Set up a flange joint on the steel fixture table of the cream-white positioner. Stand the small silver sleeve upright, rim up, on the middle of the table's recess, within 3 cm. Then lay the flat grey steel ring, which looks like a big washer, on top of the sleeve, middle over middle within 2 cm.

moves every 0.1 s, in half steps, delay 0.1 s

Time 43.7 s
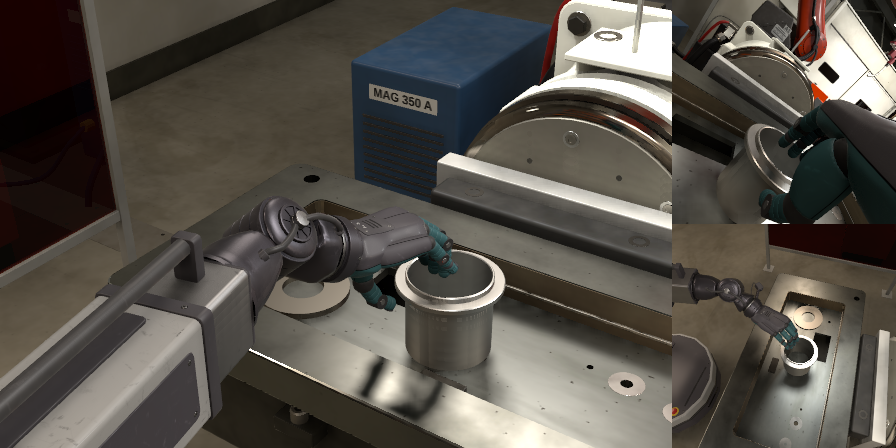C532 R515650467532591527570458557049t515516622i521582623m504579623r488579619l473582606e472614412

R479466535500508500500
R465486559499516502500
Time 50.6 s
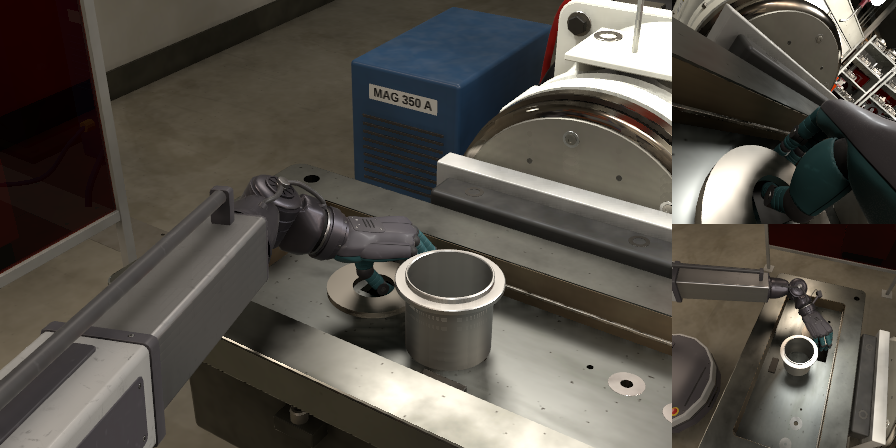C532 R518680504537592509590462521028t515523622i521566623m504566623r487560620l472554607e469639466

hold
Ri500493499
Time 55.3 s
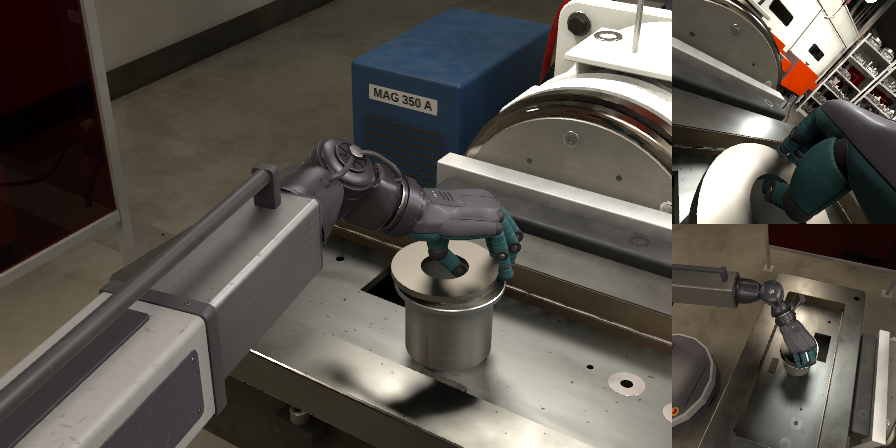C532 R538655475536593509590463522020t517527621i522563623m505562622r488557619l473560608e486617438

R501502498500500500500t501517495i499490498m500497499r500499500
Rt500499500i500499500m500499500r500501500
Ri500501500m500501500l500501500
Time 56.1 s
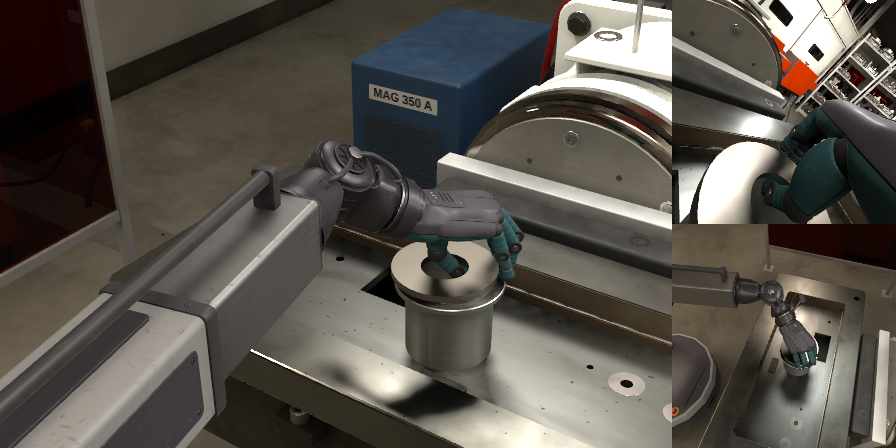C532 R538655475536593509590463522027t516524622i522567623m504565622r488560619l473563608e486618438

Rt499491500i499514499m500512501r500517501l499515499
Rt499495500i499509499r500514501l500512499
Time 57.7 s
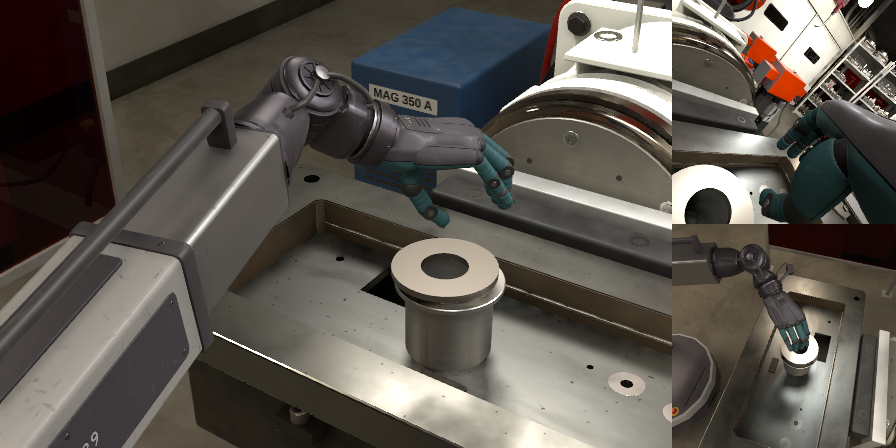C532 R531628466536593509590463522046t515517622i521578623m504578623r487578620l472580607e479595429

hold
hold
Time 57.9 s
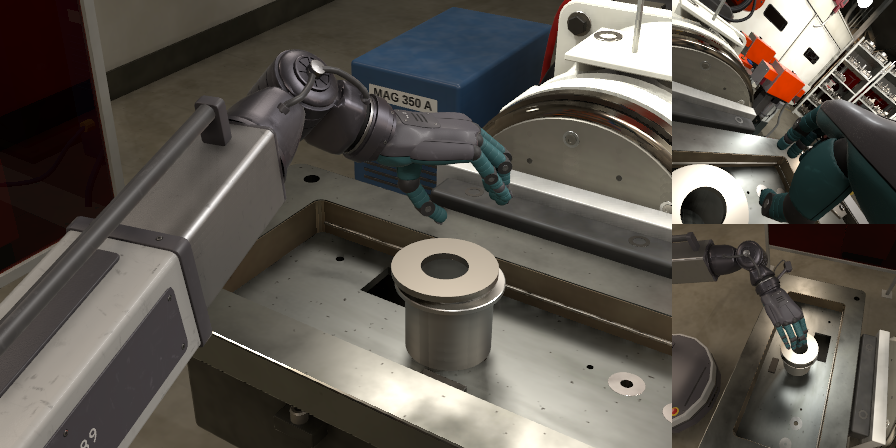C532 R530628466536593509590463522046t515517622i521578623m504578623r487578620l472580607e478595429

R503500500
hold
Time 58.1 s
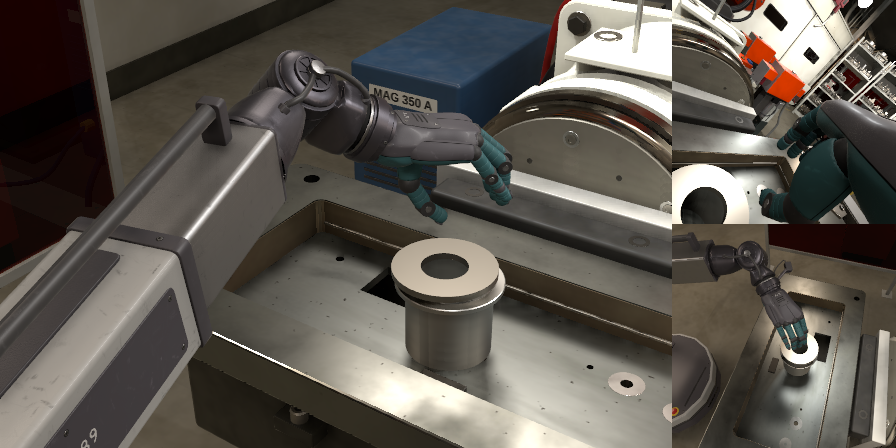C532 R530628466536593509590463522046t515517622i521578623m504578623r487578620l472580607e479595429

hold
hold
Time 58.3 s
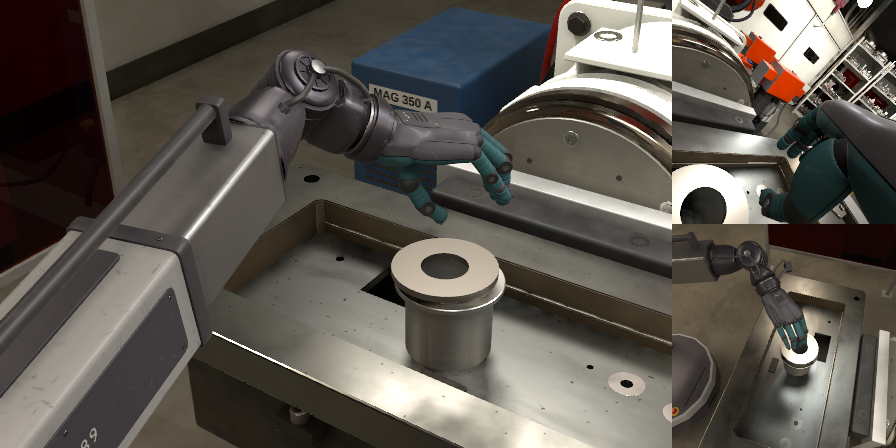C532 R530628466536593509590463522046t515517622i521578623m504578623r487578620l472580607e479595429

hold
hold
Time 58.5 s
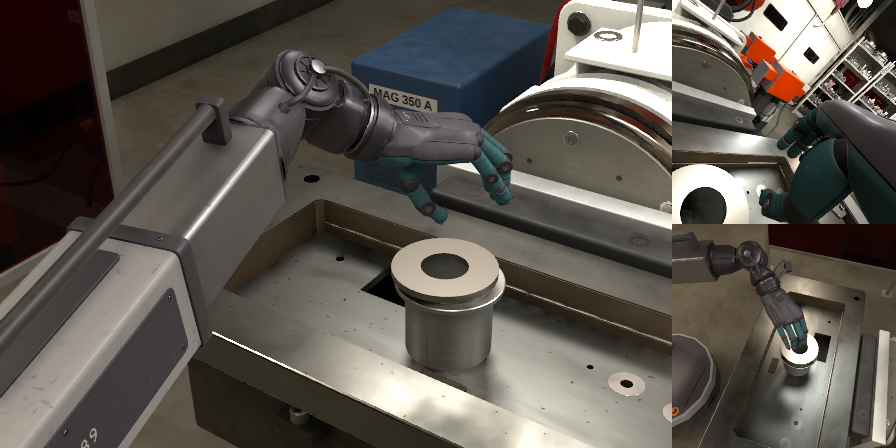C532 R530628466536593509590463522046t515517622i521578623m504578623r487578620l472580607e479595429

hold
hold
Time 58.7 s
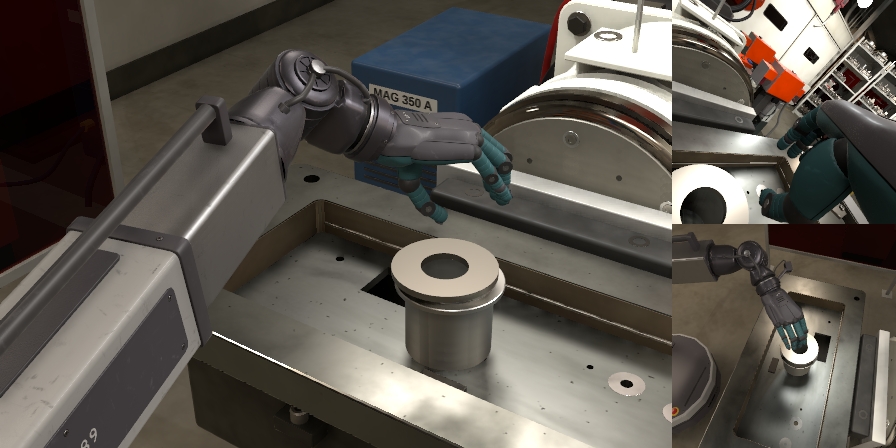C532 R530628466536593509590463522046t515517622i521578623m504578623r487578620l472580607e479595429

done
